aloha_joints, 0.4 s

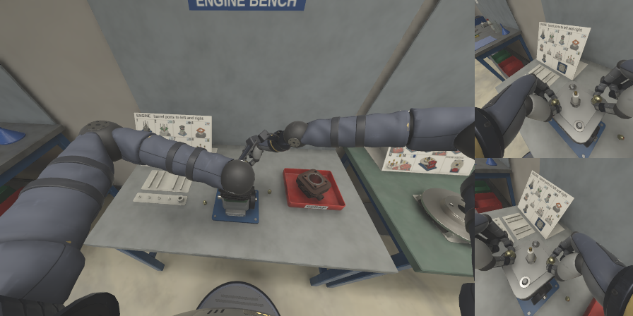R joints 106 30 -121 101 93 -23 46, 534 6 261, -22 35 -91, 85 53 0, 2, tips 15 34 124, 16 59 125, 7 43 70, -10 40 62, -21 40 56. L joints 87 22 -98 124 51 -116 168, 464 73 263, 36 -19 -91, -46 -89 0, 2, tips 16 -36 124, 16 -61 125, 7 -44 69, -9 -40 61, -21 -40 55. Torso joints 747. Base. Head 5 46. Camera 131 6 700, 70 6 -72, 8 -100 0
[1.514, 0.377, -1.703, 2.166, 0.898, -2.017, 2.934, 0.02, 0.016, -0.036, 0.124, 0.016, -0.061, 0.125, 0.007, -0.044, 0.069, -0.009, -0.040, 0.061, -0.021, -0.040, 0.055, 1.845, 0.530, -2.106, 1.760, 1.620, -0.396, 0.806, 0.02, 0.015, 0.034, 0.124, 0.016, 0.059, 0.125, 0.007, 0.043, 0.070, -0.010, 0.040, 0.062, -0.021, 0.040, 0.056, 0.747, 0.000, 0.000, 0.000, 0.083, 0.798]

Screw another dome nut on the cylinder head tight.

[1.561, 0.511, -1.769, 2.272, 0.767, -1.788, 2.681, 0.00, 0.020, -0.074, 0.102, 0.023, -0.023, 0.103, 0.007, -0.044, 0.066, -0.010, -0.040, 0.058, -0.021, -0.040, 0.053, 1.760, 0.563, -1.989, 1.889, 1.024, -0.634, 1.551, 0.00, 0.020, 0.072, 0.104, 0.024, 0.023, 0.104, 0.007, 0.043, 0.066, -0.010, 0.041, 0.058, -0.021, 0.041, 0.052, 0.751, 0.000, 0.000, 0.000, 0.083, 0.797]
